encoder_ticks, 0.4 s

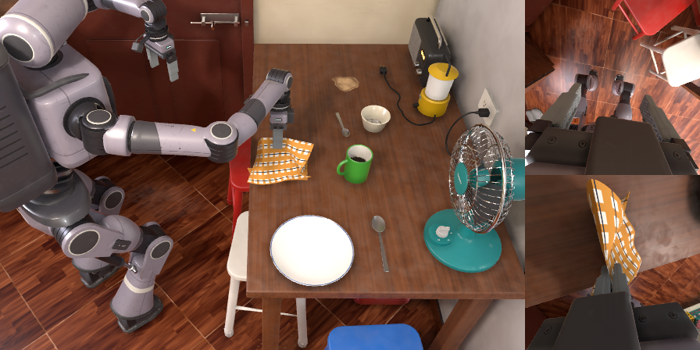R joints 81 49 -79 67 -103 104 -118, 502 -431 97, -17 -17 -97, -68 -69 24, 7. L joints 100 7 -85 88 100 -96 82, 403 -11 205, 0 0 -100, 0 -100 0, 94. Torso joints 302. Camera -295 -1172 1166, 47 47 -75, 71 -70 0
2973,2609,1144,2815,876,3230,701,7,3191,2130,1078,3048,3188,951,2978,94,302

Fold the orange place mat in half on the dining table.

2960,2438,1093,2612,828,3228,677,7,3190,2130,1079,3048,3188,951,2978,94,302
